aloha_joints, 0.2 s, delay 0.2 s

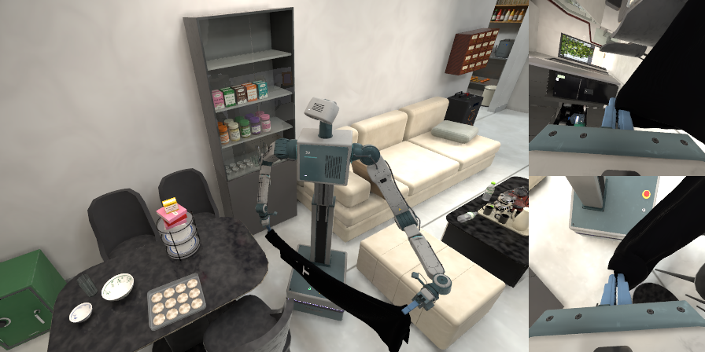R joints -50 29 98 42 -48 -110, 59 -376 707, -1 22 -98, 97 22 4, 2. L joints 21 34 59 106 -65 -165, 686 427 999, 63 -73 -27, -35 5 -94, 3. Torso joints 915. Camera 1448 114 2162, -79 -28 -55, -29 96 -8
[0.375, 0.585, 1.031, 1.847, -1.136, -2.875, 0.03, -0.870, 0.501, 1.709, 0.738, -0.835, -1.916, 0.02, 0.915]

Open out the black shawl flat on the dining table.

[0.409, 0.577, 1.011, 1.832, -1.148, -2.874, 0.00, -0.873, 0.455, 1.797, 0.476, -0.939, -2.058, 0.00, 0.915]
